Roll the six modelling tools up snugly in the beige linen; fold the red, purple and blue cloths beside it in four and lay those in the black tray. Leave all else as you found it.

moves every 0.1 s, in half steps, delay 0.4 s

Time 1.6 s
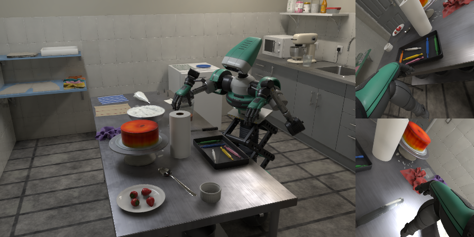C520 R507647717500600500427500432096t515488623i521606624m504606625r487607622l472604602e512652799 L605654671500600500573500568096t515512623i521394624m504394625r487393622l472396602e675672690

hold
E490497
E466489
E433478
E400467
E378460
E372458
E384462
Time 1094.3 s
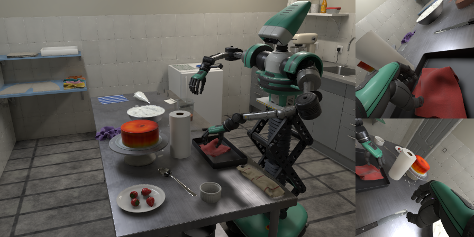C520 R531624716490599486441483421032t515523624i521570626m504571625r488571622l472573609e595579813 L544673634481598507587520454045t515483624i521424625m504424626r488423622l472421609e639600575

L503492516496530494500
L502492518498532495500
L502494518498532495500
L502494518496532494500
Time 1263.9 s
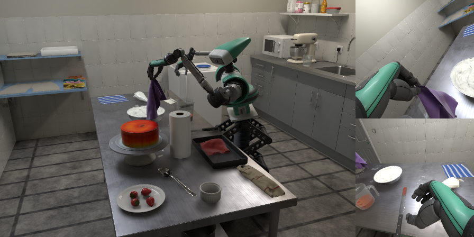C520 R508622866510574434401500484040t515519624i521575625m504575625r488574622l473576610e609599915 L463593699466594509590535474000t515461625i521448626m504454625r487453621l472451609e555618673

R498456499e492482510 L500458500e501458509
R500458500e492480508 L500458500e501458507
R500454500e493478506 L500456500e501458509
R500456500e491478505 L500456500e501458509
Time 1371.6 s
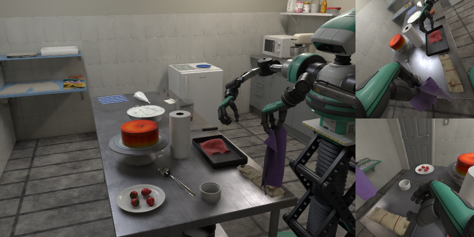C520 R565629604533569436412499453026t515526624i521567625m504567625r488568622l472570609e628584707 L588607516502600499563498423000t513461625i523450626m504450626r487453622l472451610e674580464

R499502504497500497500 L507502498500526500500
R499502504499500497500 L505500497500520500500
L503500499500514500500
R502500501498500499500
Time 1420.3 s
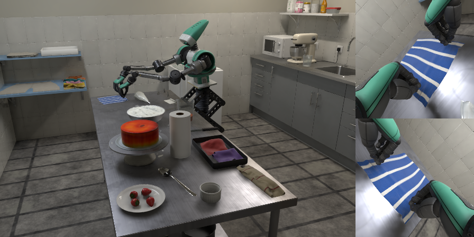C520 R367677928497600498430497429000t515547623i522553626m504548624r488551621l473553609e452633996 L384677890497600500600503499000t514451622i522449626m504453624r488449621l472447609e493636882

Rt501511496i499489496m500499499 Lt502499499i499506498m500499500
Rt501511495 Lt502500500i499504498
Rt501506498i498491497m499500500 Lt501501500
Rt501507497 Lt502500500i499504498
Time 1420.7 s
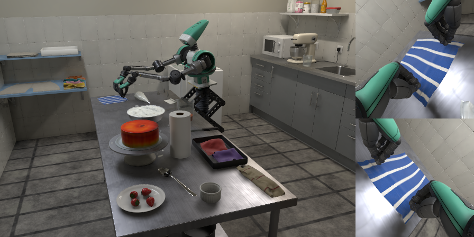C520 R367677928498600498430497429000t515547623i522554627m505548624r488551621l473553609e452633996 L384677890497600500600503499000t514450623i522449626m504452624r488449621l472447609e493636882

Rt501508497i499490496m500499500 Lt502502501i499502499m500499501
Rt501505498i499492497m501500500 Lt502501500i499503499
Li499502499
Rt501508497i498491497 Lt502502501i499501499m500498501
Rt501510496i499489496m500499499 Lt502500501i499502499
Ri499489496
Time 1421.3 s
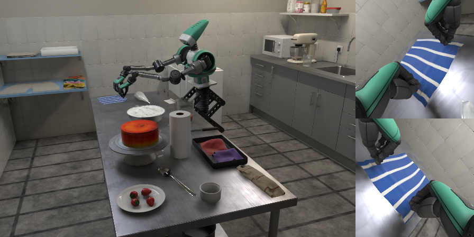C520 R367677928498600498430497429000t515547623i522553626m504548624r488551621l473553609e452633996 L384677890497600500600503499000t514451623i522450625m504453624r488449621l472447609e493636882

Rt501509496 Lt502504501i499501500m500497501
Lt501506501i499500500
Rt501510496
Rt501511496i498489496 Lt502497499i499505498m500499500
Lt502493498i499507497m501500500
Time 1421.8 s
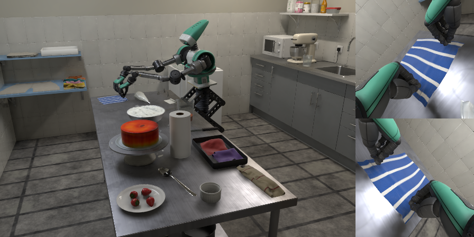C520 R367677928498600498430497429000t515547623i522553626m504548624r488551621l473553609e452633996 L384677890497600500600503499000t514451623i522450625m504453624r488449621l472447609e493636882

Rt501510496 Lt502495499i499506498m500499501
Rt501508497i499490496 Lt502500500i499502499m500499501
Rt501507497 Lt501503501i499501500m500498501
Rt501508497 Lt501505502i499500500
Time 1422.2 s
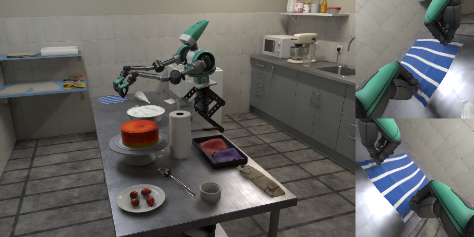C520 R367677928498600498430497429000t515548623i522554627m504548624r488551621l473553609e452633996 L384677890497600500600503499000t514451622i522450626m504453624r488449621l472447609e493636882

Rt502510496i499488496 Lt502502501i499502499
Rt502511495m500498499 Lt502501501
Rt501510496
Rt501507497i498490496m500499499 Lt501504501i499501499
Rt501506498m500499500 Lt501506501m500497501
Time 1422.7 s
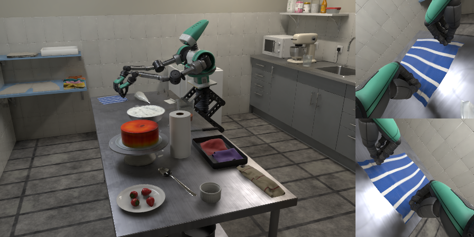C520 R367677928498600498430497429000t515548623i522554627m504548624r488551621l473553609e452633996 L384677890497600500600503499000t514451623i522449626m504452624r488449621l472447609e493636882

Rt501507497 Lt501505501
Rt501510496i498490496 Lt502500501i499503499m500498501
Rt501509496 Lt502497499i499505498m500499500
Rm500499499 Lt502499500i499503499m500498501
Lt501504501i499501499m500498501
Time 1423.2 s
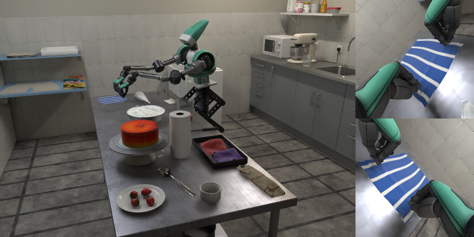C520 R367677928498600498430497429000t515547623i523553626m504548624r488551621l473553609e452633996 L384677890497600500600503499000t514452622i522449626m504453624r488449621l472447609e493636882

Rt502510496i498489496 Lt502501501i499502499
Rt502511496m500498499 Lt502501501
Lt502502501
R500498500t502509496i498489496m501499499 L502496501t501505501i499501499
R500496500t501506498i498491497m501499500e496508505 Lm500497501e500506494
Rt501507497i498490496e492520510 L500496500t501503501i499502499m500498501e497514490
Rt501508496i498489496e489534513 L500498500t502498500i499504499m500499501e495526485
Rt501507497i498490496e486538514 Li499504498e493532483
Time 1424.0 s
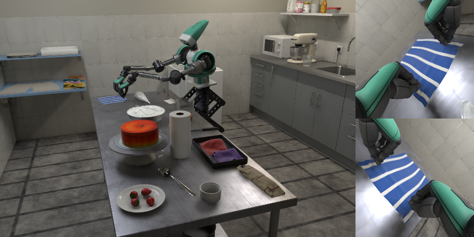C520 R367677928498600498430497429000t515548623i522554626m504548624r488551621l473553609e452633996 L384677890497600500600503499000t514451623i522449626m504452624r488449621l472447609e493636882

R499496502t501509496m500499499e484542515 Lt502500501i499503499m500498501e491536482
Rt502510496i499489496e483540513 L500496500t502500500m500499500e491534482
R500496500t502511496i499488496m500498499e484538509 Lt502499499i498506498e491532484
R500498500t502512495i499487495m500498499e487532506 L500498500t501501500i499505498m500499500e491526488
